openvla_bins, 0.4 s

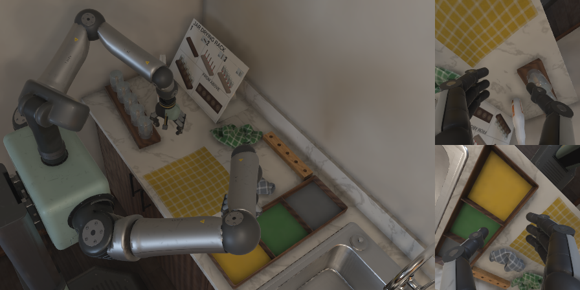R 77 234 1431, -8 64 76, -97 -22 9, 67, tips 0 -43 145, 23 41 147, 0 42 147, -23 41 147. L -192 -76 1655, -8 51 86, -99 -15 0, 65, tips 0 43 145, 23 -41 147, 0 -40 146, -23 -40 147. Base. Camera 2320, 8 -64 -76

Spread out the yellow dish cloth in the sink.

128 118 153 128 126 127 75 128 135 128 128 118 128 128 117 128 128 118 128 143 137 141 121 157 168 71 128 120 128 128 138 128 128 138 128 128 137 128 128 128 128
